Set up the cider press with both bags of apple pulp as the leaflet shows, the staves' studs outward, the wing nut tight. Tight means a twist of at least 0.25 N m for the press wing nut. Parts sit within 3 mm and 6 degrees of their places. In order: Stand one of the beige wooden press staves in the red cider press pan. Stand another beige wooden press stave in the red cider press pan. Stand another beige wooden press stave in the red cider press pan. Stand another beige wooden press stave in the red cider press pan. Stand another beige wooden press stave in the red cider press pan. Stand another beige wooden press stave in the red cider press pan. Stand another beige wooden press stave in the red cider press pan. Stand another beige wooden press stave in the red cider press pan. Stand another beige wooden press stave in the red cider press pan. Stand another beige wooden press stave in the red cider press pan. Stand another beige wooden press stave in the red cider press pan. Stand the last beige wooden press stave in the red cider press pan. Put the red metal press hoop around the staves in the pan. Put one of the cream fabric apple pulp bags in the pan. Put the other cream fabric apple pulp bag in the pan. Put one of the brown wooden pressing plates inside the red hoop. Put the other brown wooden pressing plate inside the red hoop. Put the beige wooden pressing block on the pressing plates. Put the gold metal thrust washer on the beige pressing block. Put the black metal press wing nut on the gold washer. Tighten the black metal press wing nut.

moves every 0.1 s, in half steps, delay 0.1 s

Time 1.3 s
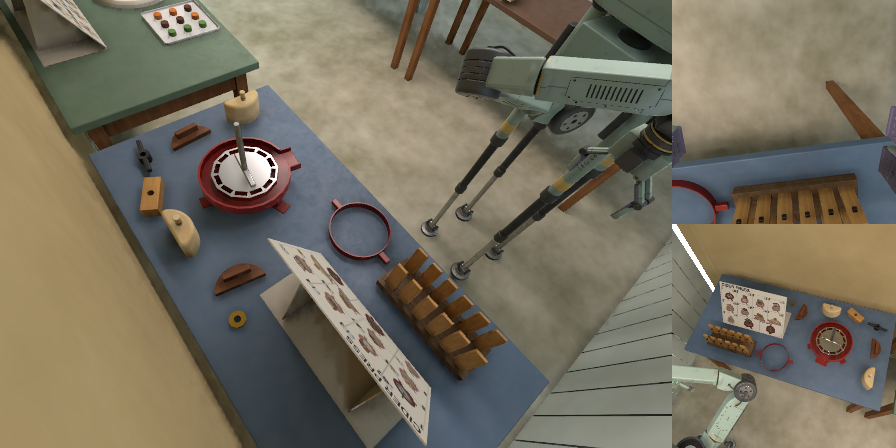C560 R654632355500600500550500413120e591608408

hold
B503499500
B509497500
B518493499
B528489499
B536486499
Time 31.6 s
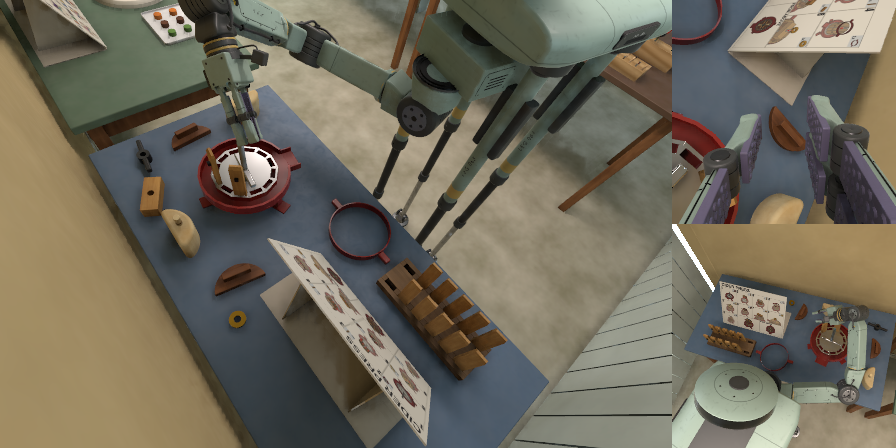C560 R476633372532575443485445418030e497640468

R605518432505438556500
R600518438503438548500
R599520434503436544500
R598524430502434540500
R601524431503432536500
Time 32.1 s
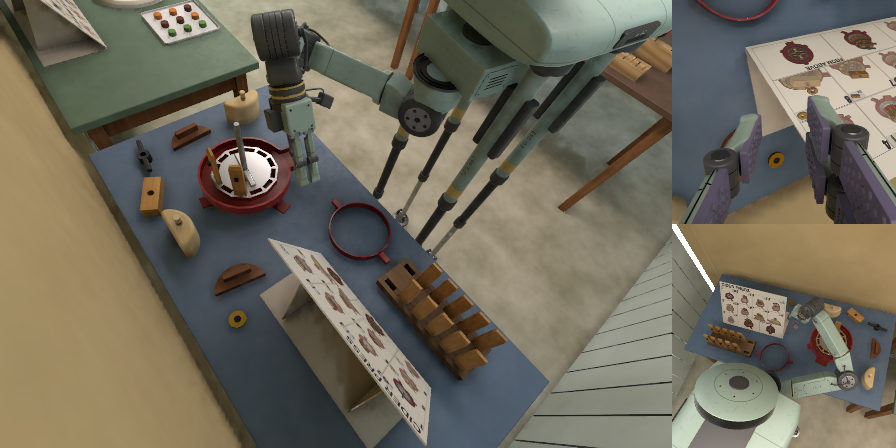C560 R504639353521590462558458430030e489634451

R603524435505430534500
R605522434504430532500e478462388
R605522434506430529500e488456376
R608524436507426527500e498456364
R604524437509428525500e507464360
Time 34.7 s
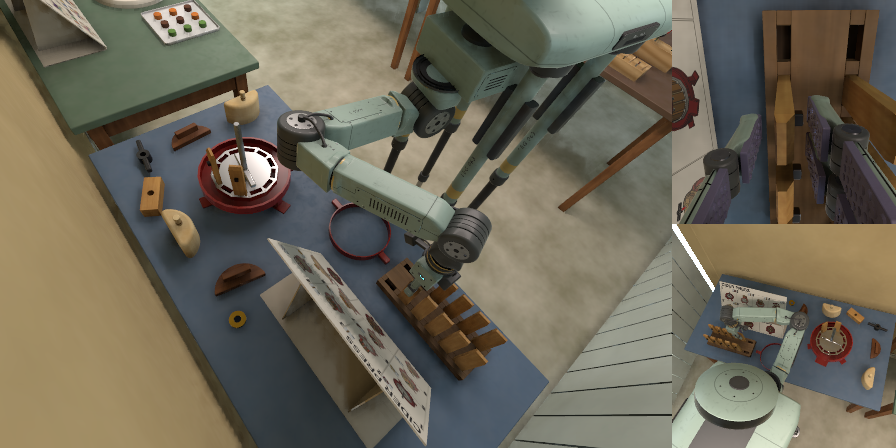C560 R566678314500600500579500562030e497629370

hold
R500500500
hold
hold
hold
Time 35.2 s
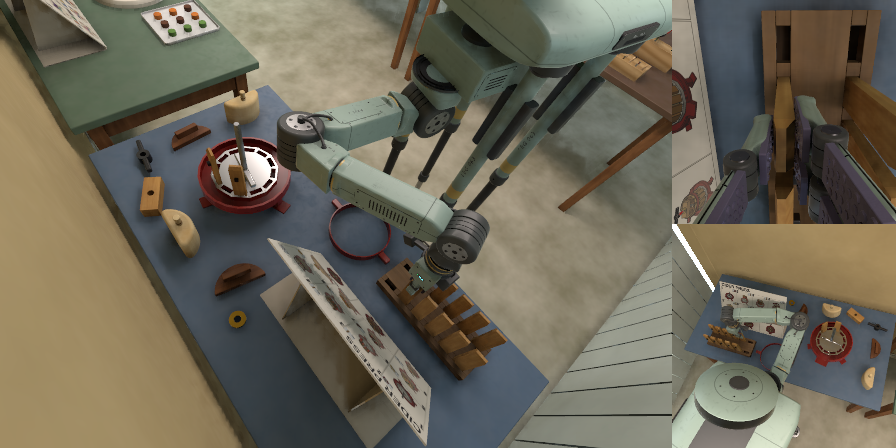C560 R566679314500600500579500562012e496629370

hold
hold
R500496500
R500482500
R498466502
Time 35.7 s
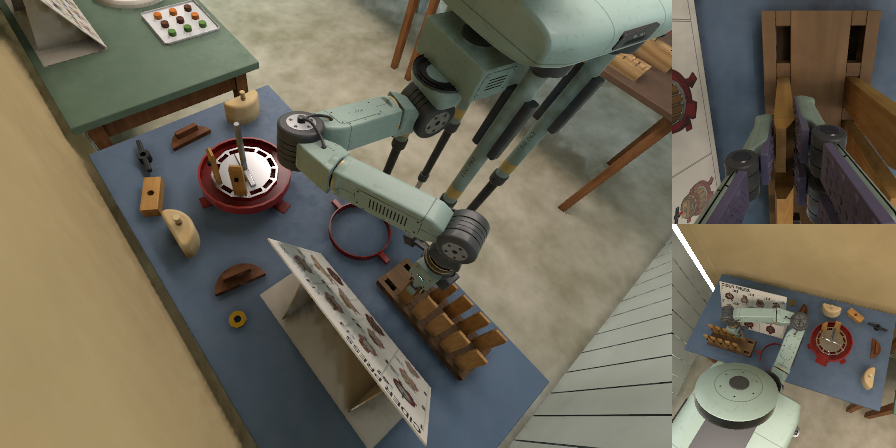C560 R566678314500600500579500562011e496629370

R498454502
R493452504500504500500
R469446516500522500500
R438442537500544500500
R412448550500560500500
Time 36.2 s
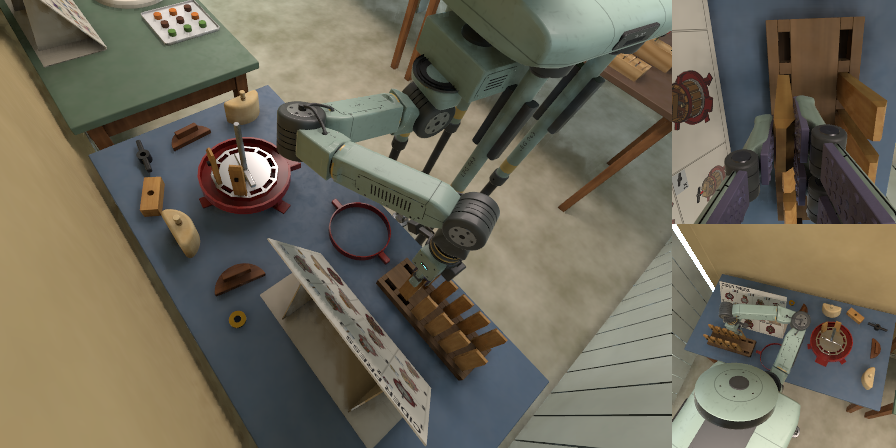C560 R562665317500600500586500552011e494621378

R399458557502568500500
R395458557502570500500e470472616
R393456558502572500500e487442631
R391456558502574500500e499440631
R390456560502574502500e505462617
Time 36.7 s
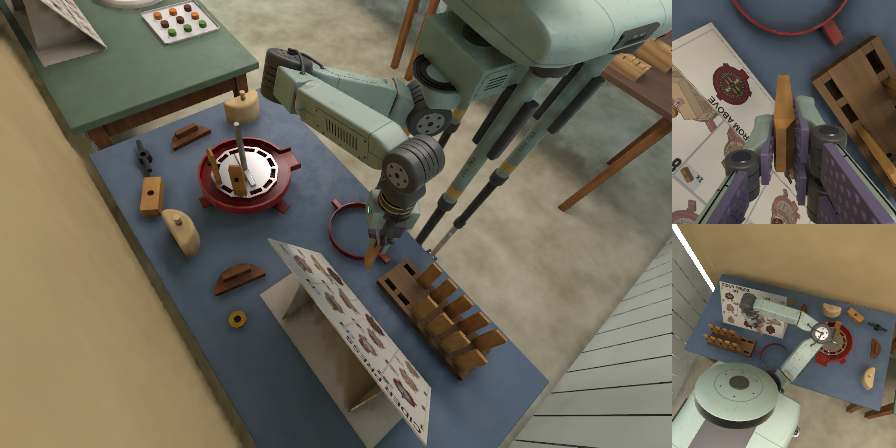C560 R534652333501600499599499489011e487611411

R390458562502572502500e509476608
R392460564500572500500e516480601
R394462562500572502500
R390462560502574502500
R393462556502572502500
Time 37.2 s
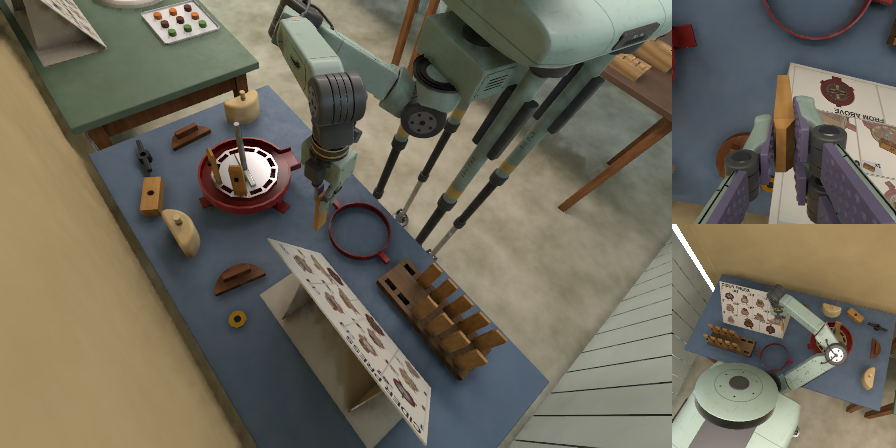C560 R504641350501600499569499428011e492605438

R393460556500572502500
R390456560500572502500
R394456562500570502500
R394460560500572502500e516482519
R394462560502572502500
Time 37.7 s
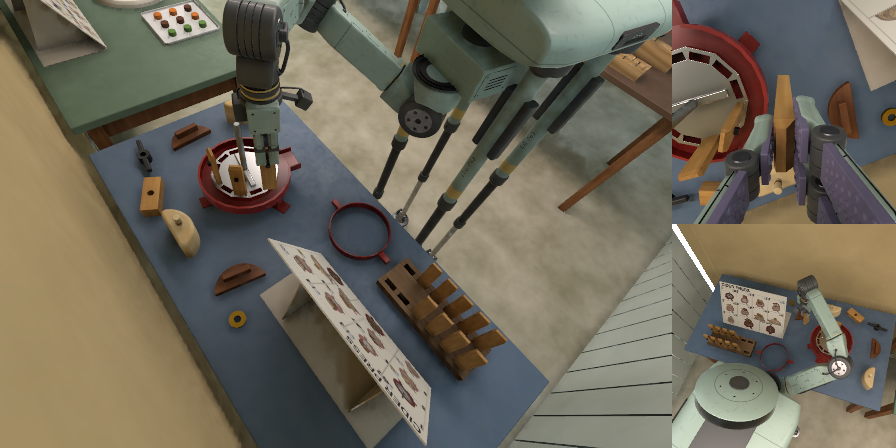C560 R475629366500600499508499400011e498600448

R399470557502570502500
R410482548500562502500
R428512537500548502500
R447548523500534502500
R471588510500518502500
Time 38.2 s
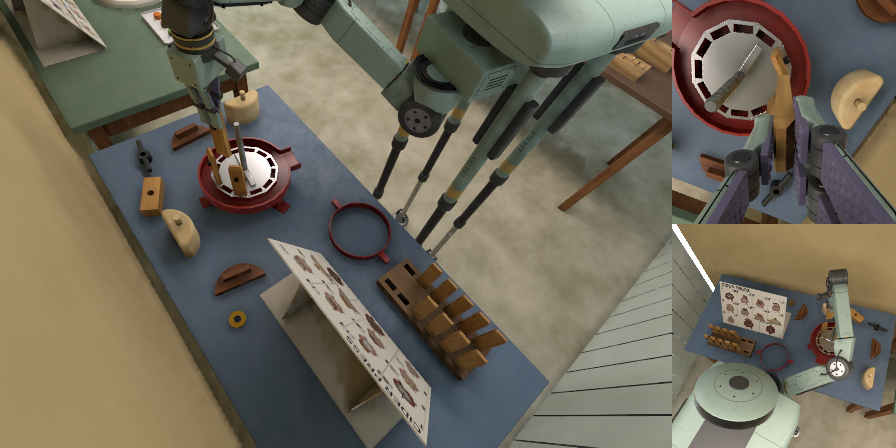C560 R451627379500600500453500412011e499599449

R492612502
R500612500
R502596500
R502568498
R500542498
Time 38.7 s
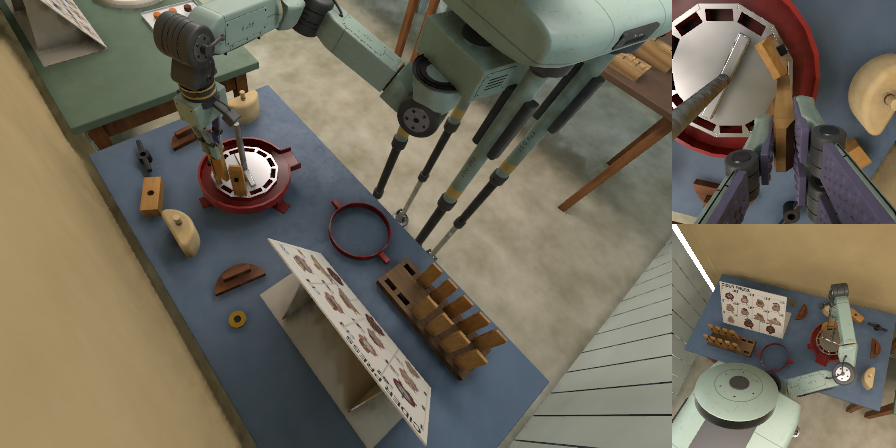C560 R449654380500600500449500414011e496611455

R500522500
R500510500
R500502500
hold
hold
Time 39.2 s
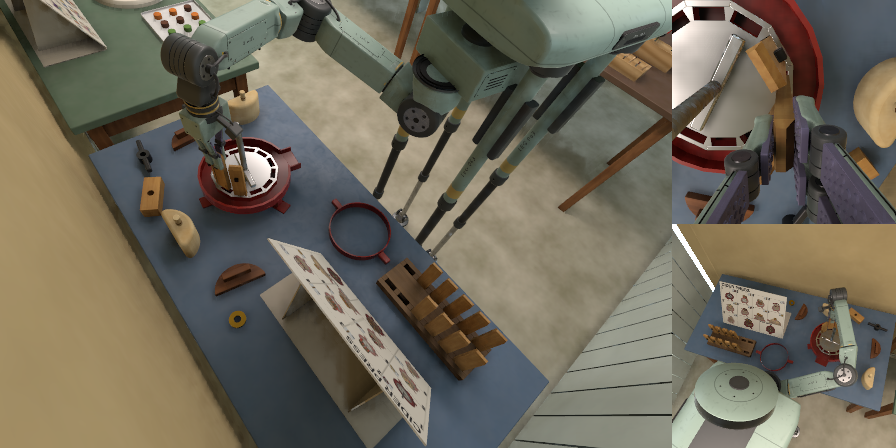C560 R449658380500600500449499414011e495613456

R500502500
R502508500
R502512500
R502510500
R502510498
R500512500
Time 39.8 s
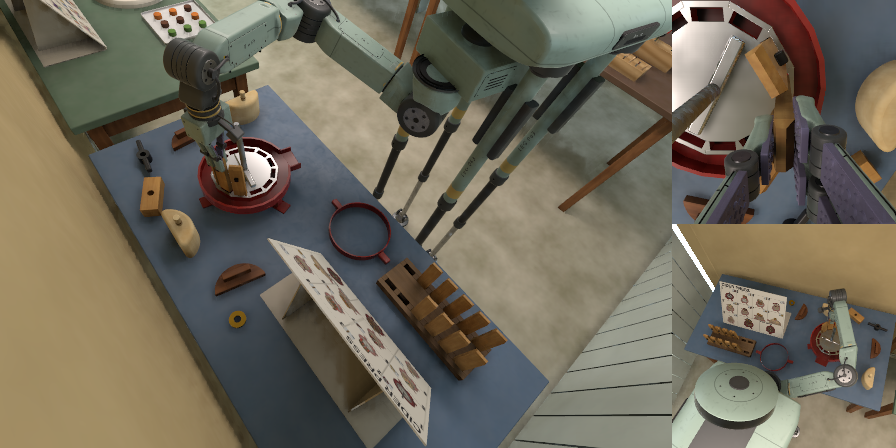C560 R449661380500600499449499414011e495614456

R500512500
R502512500
R502512500
R500512500500500500500
R500510500
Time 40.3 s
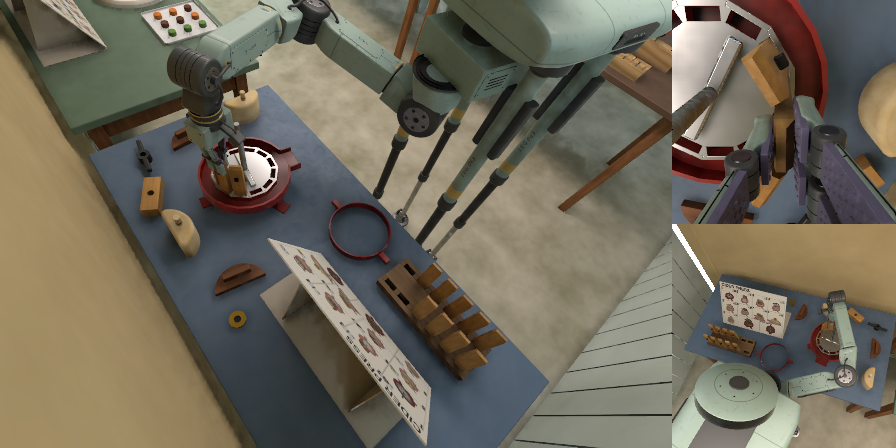C560 R449664380499600500449500414011e495615457

R500510500
R500510500
R500508500
hold
hold
R500500500
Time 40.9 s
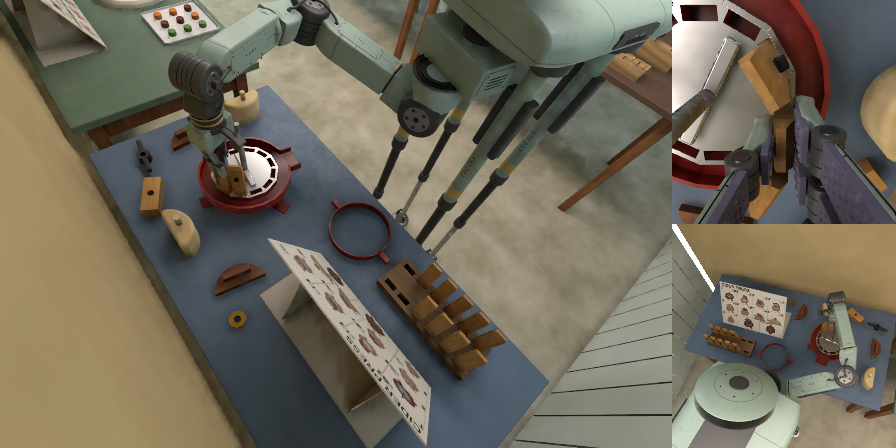C560 R449666380499600500449500414011e495616457

hold
hold
hold
R500500500500500500514
hold
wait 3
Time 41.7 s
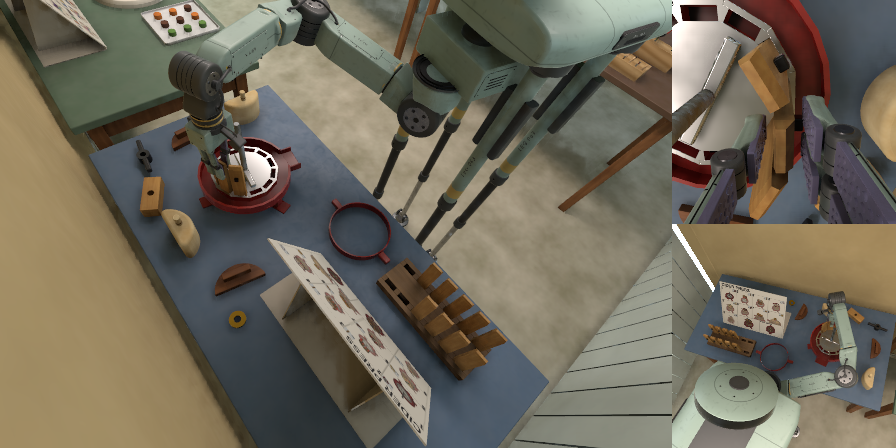C560 R449666380499600500449500414025e495616457

hold
R500492500
R500472500
R502454500500500500505
R507450496
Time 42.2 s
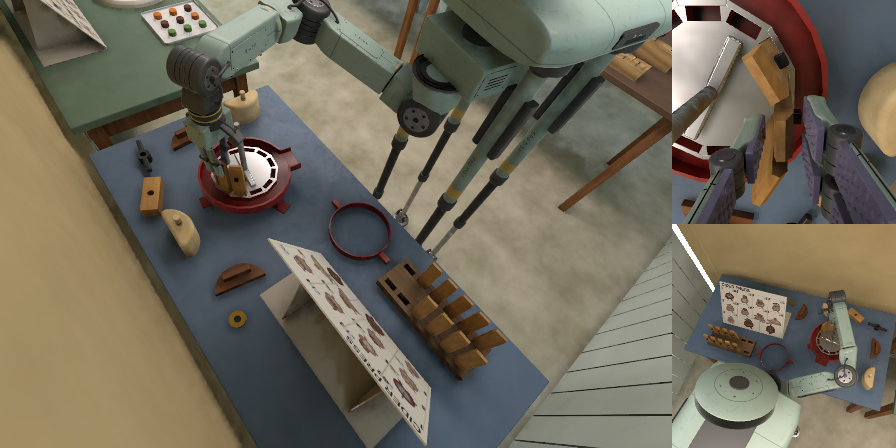C560 R449660380499600500449499414025e496614457

R522454489500502500500
R556468475500504500500
R586482463502508500500
R603492455502508500500
R613500453500508498500
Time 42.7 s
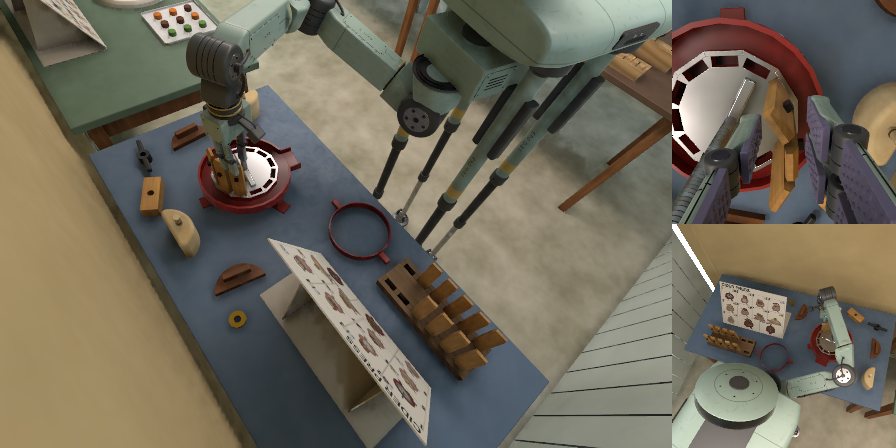C560 R466653372499600501445500416030e498607456

R617504452500510498500
R617506452500510498500e490498480
R613506453500508498500e484504471
R615506451500508498500e484496460
R615506453500510498500e477506447
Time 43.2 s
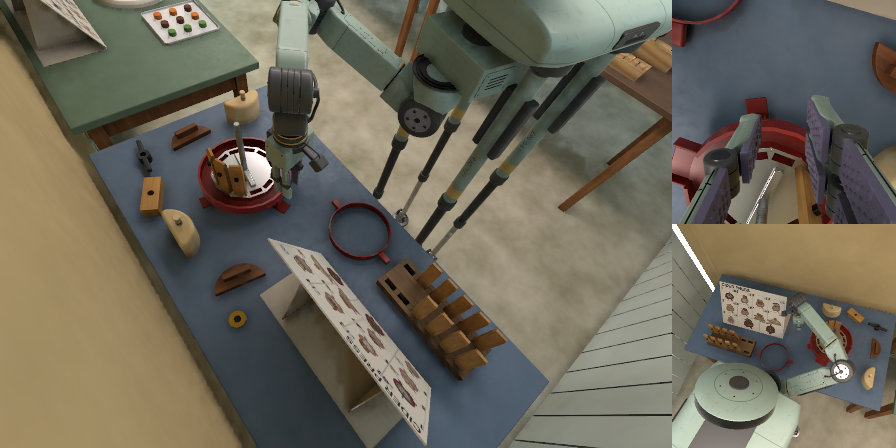C560 R498654359499600501438500421030e496604449

R613506453500510498500e478504439
R611508452500510498500e477502427
R612508449500510498500e477502415
R614506449498508498500e479508402
R615506451498508498500e487506392
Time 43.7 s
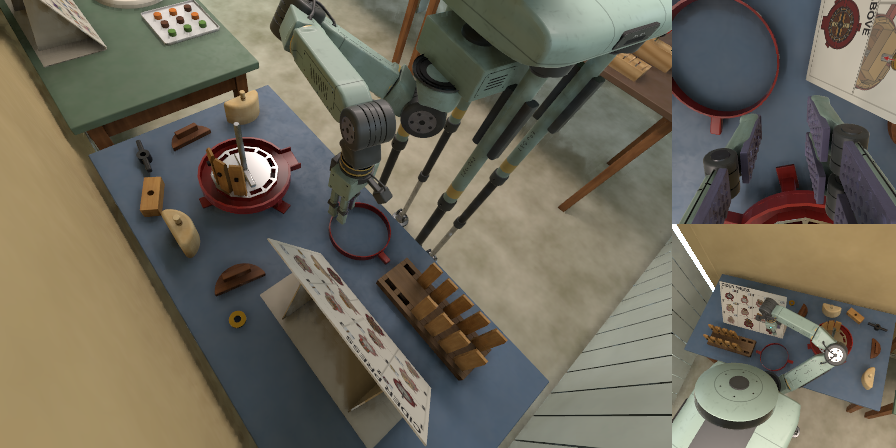C560 R529656346499600500431499427030e490605427

R617508452500508498500e492512379
R619510452500510498500e506504375
R617508450500510498500e517508368
R613506451500508498500e528502374
R613510451500508498500e538514370
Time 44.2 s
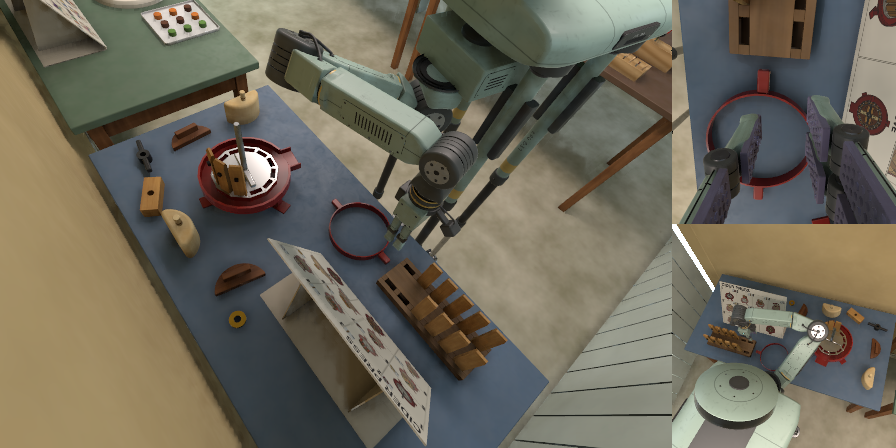C560 R560658333499600501426500433030e493605392

R605516455498508498500e545512385
R588522462498508498500e542504414
R566524473e534514432
R538526484e515532454
R511524494500502498500e498530482
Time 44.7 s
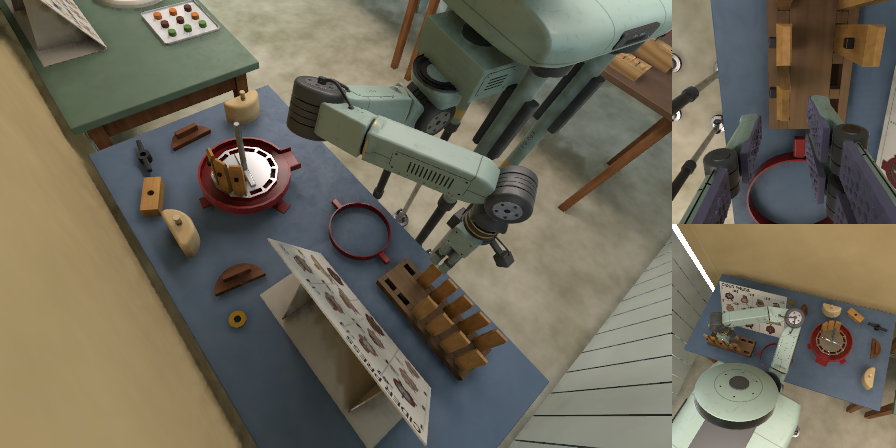C560 R581663325499600500422500437030e503608370

R498516498e495520495
R498508498
hold
hold
R498518500498500500500
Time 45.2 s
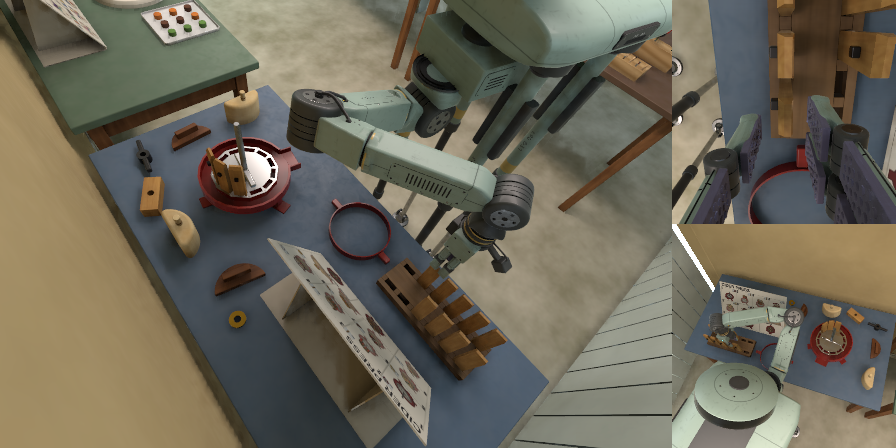C560 R581666324500600501422500438030e503613368

R496536501
R496546501
R498544500
R500534500
R500524500
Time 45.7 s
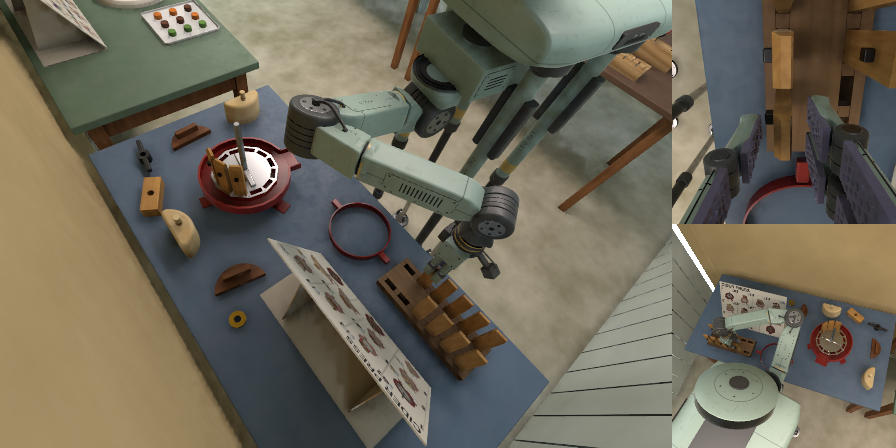C560 R581677324500600500421500438030e501617367

R498514500
R500508500498498500470
R500502500
R500500500500500500500
hold
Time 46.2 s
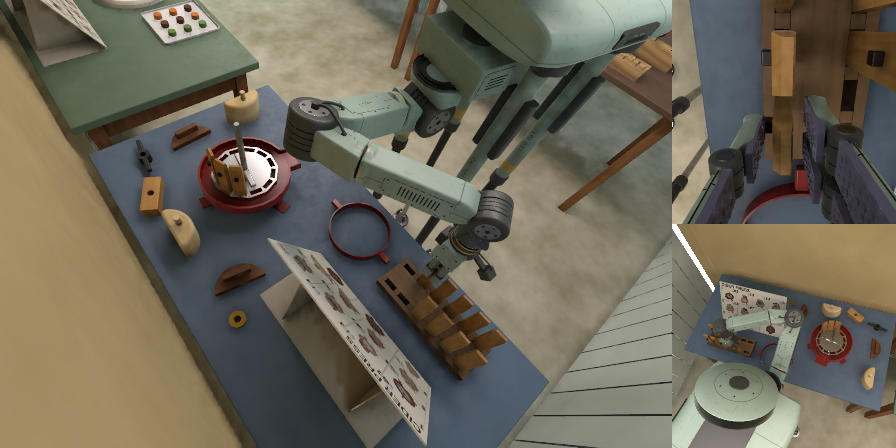C560 R581679324499600499422499437022e501618367

hold
hold
hold
hold
R500498500
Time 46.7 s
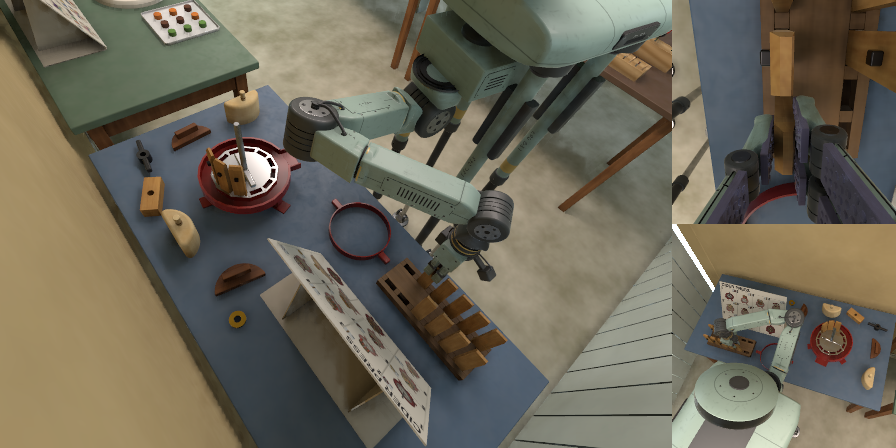C560 R581679324499600499422499438011e501618367

R500482500
R500462500
R500454500
R498448500
R492426502500504500500
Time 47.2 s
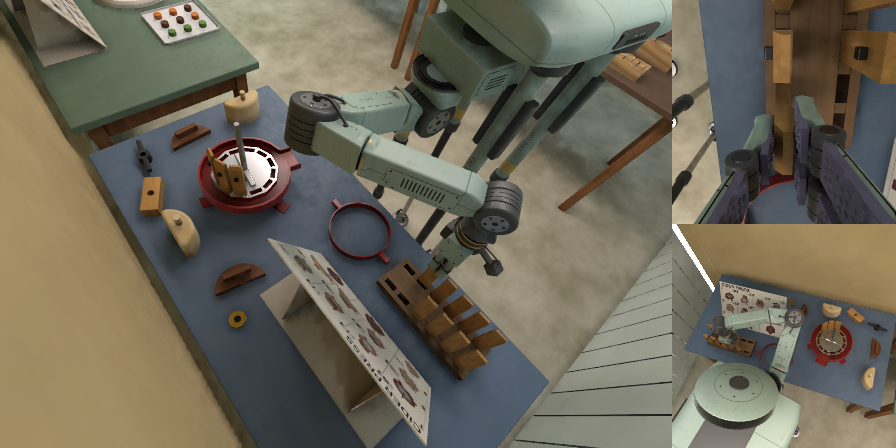C560 R580669324500600499422499438011e502613369

R481408506500514500500
R451416518500536500500
R418436528502560500500
R393456535502576498500e457482610
R381468540502586500500e461486622
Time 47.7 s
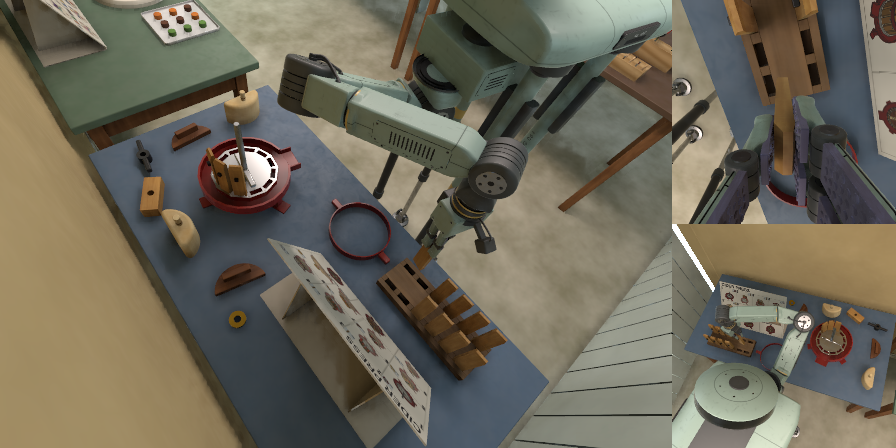C560 R564649330501600499403500475011e495604388

R378474542502588500500e472484628
R376474545500588502500e484484627
R375476547500590502500
R381480548502590500500
R383476550502588500500
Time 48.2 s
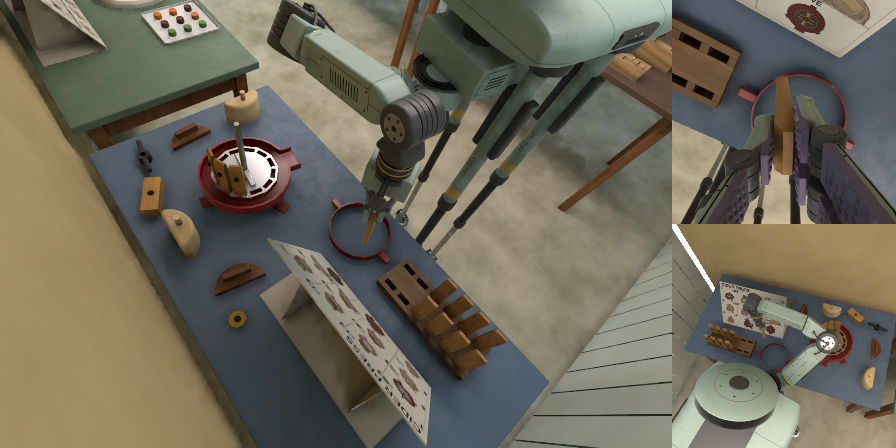C560 R530643342501600499417501556011e492601422

R382472552502588502500
R380472554502590502500e527482586
R383474556500590502500e514508569
R383474560500590502500e514510560
R386474565502590500500e525490556
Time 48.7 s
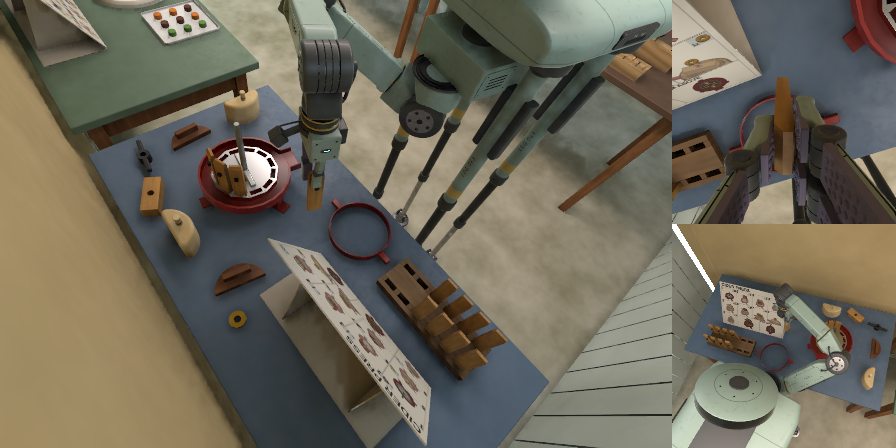C560 R502636356500600499478501598011e496599441

R393472568502588500500e534476550
R395470568500588502500e534472540
R395474568502590502500e524486530
R394478570502590502500e508502519
R392478572502588502500e506500511
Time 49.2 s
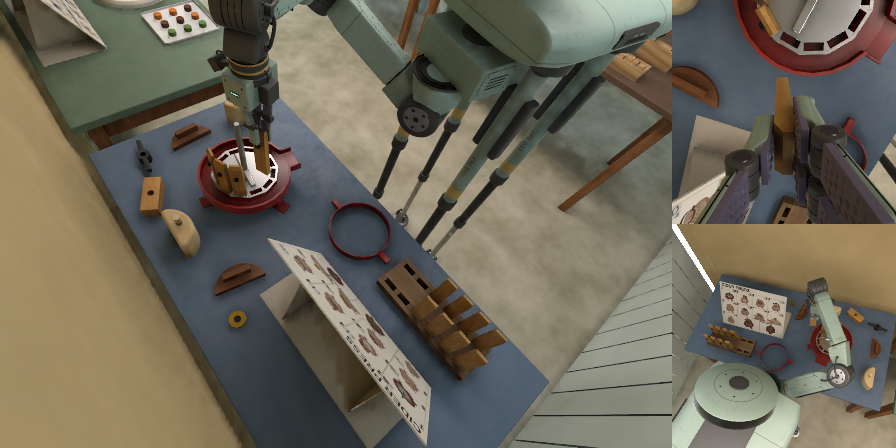C560 R472628375501600499559500580011e503595454

R392476574502588502500
R396478571502584502500
R403486566500580502500
R423516552500564502500
R444552536503544504500
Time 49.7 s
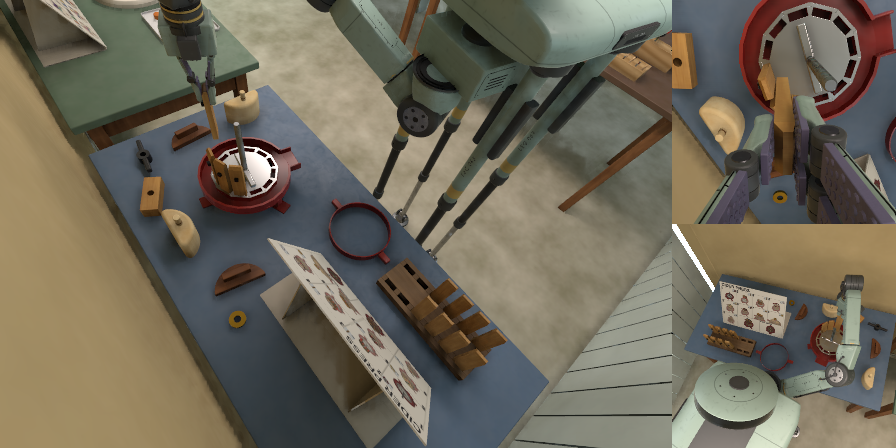C560 R443624395501600499600499510011e505593454

R467590517502524502500
R486616503
R499616496
R505602495500500502500
R504572497e494536520
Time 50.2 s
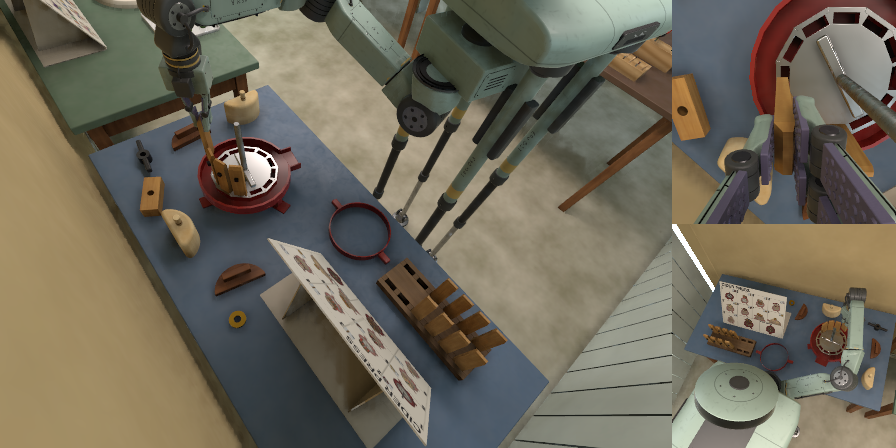C560 R439652397500600500600500499011e502603460

R500546502
R500520502
R500508500
hold
hold
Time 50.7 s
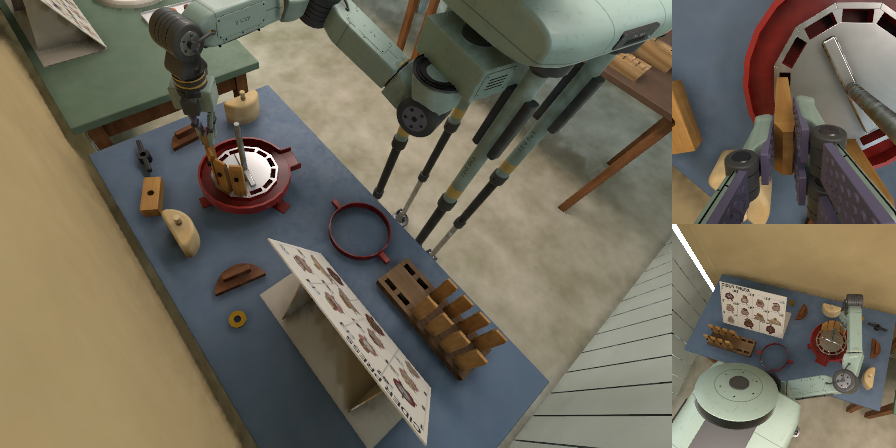C560 R439658397500600500600500499011e501607462

hold
hold
R500504502
R500510502500500498500
R502512502
R502510500
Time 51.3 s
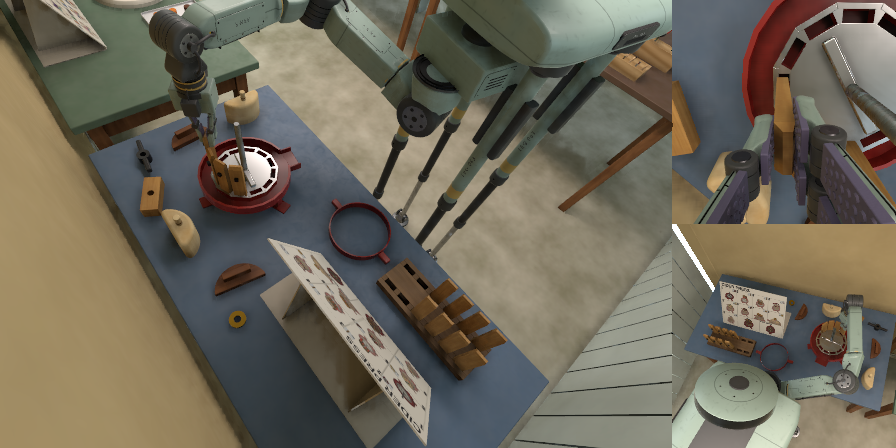C560 R439660397501600500600499499011e501608462

R500510500
R500512502498500498500
R500512502
R500510500
R500510498
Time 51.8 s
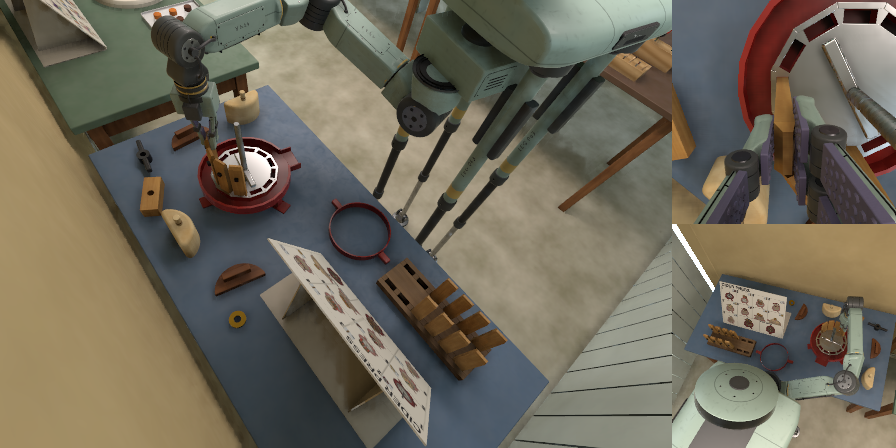C560 R440663398501600499600499499011e501609463

R502512500
R502512500
R500510500
R500510498
hold
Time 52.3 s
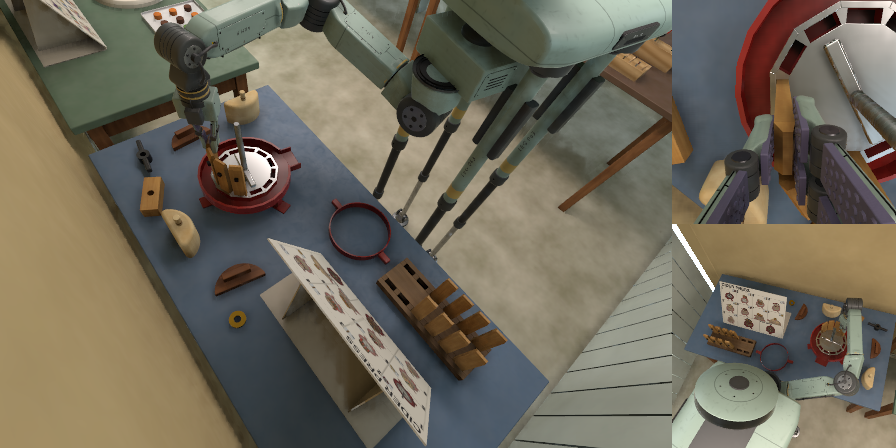C560 R440666398501600500600499499011e501611463

hold
R500500500500500500500
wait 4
R500500500500500500514
hold
hold
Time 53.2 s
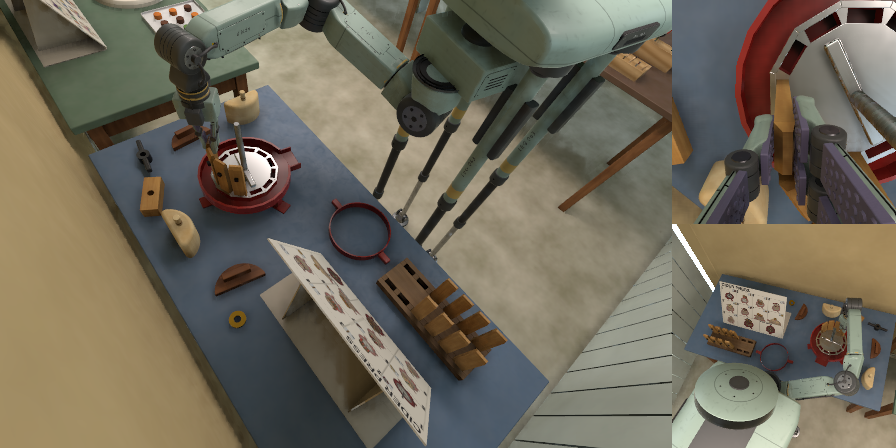C560 R440666397501600500600499499014e501610463

hold
hold
hold
R500486500
R500462502498500498500
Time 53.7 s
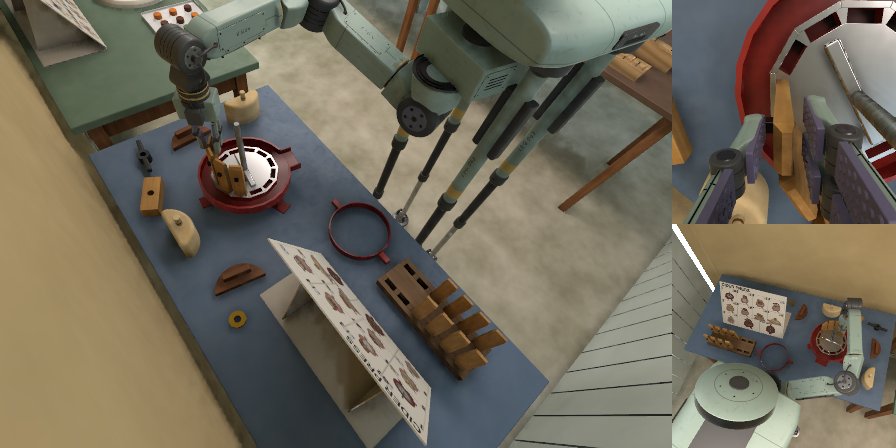C560 R440665398501600500600499499025e501610463

R502432500498498498505
R505406495500494500500
R516406478500482500500
R532424455500464500500
R550456433500446500500
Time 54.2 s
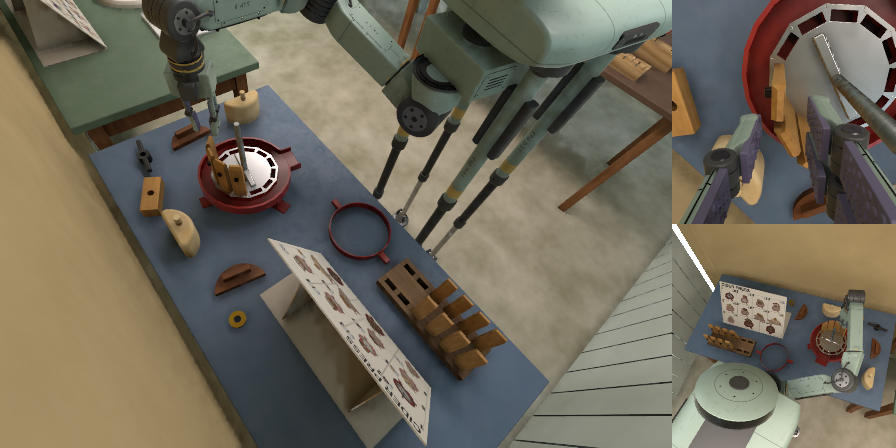C560 R442645394502600499600499509030e502601458

R567486413500428500500
R581506413500420500500
R592512417500416500500e480518480
R597512422498416500500
R599512425498418500500
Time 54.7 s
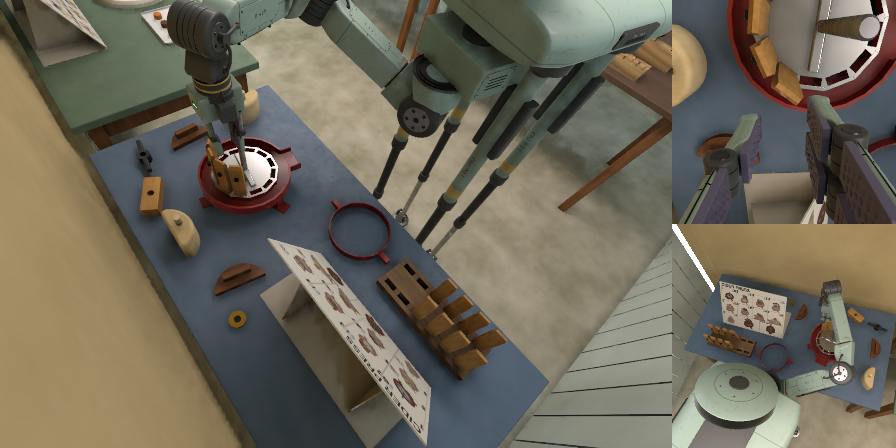C560 R463643372501600500569499572030e498603452

R600510429498418500500
R605510432500418498500
R609512434500418498500
R608510438498420498500e474520442
R608510438498416498500e474522432
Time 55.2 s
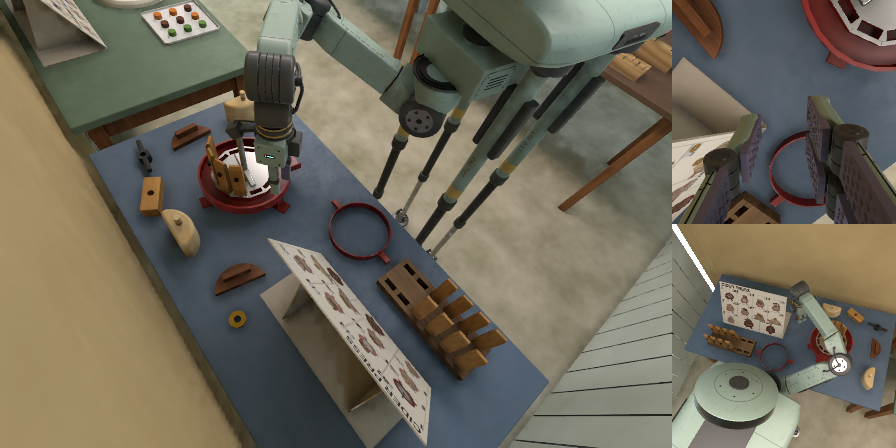C560 R492645353500600500498500600030e492606439

R602512439500418500500e477518423
R604512439500418500500
R604510439500420498500
R608510436500418498500
R610510436500418498500
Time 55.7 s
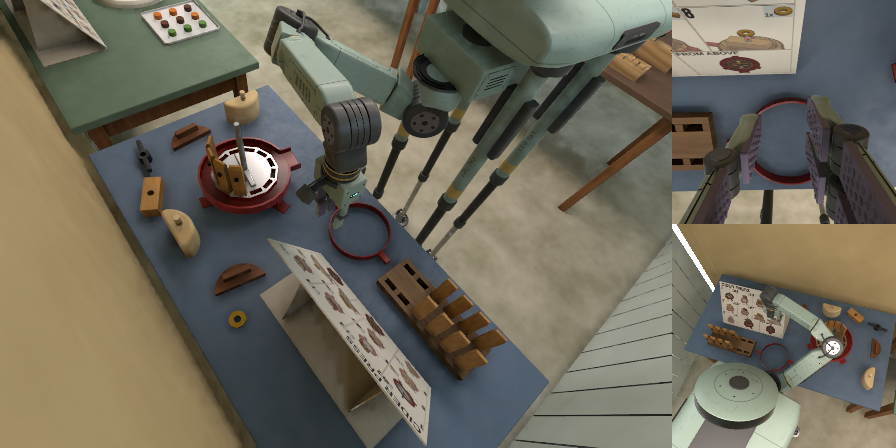C560 R521648336500600500428500569030e488609414

R610510436498418498500
R604510437498420498500
R604510437500420500500e528518382
R608514436500420500500e539520378
R608520438498422500500
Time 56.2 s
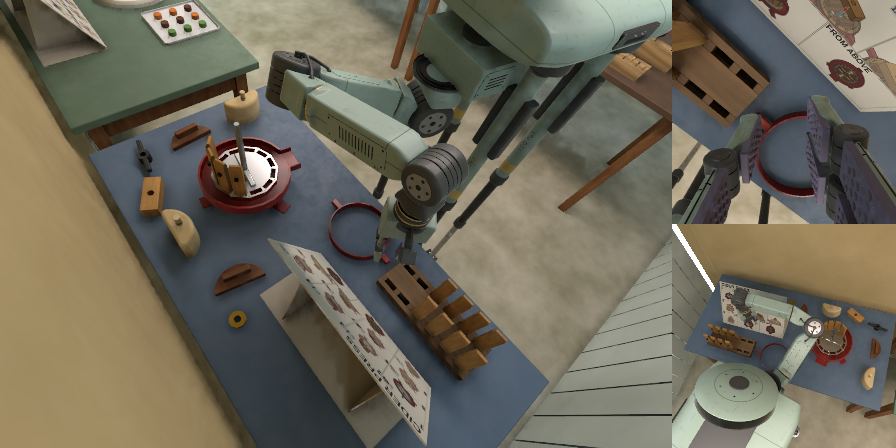C560 R550651318500600501400500498030e495613381

R604526439498422498500
R588536448500432498500e549514419
R566552461500448498500e539504448
R536552475498470498500e518506476
R512540487498486498500
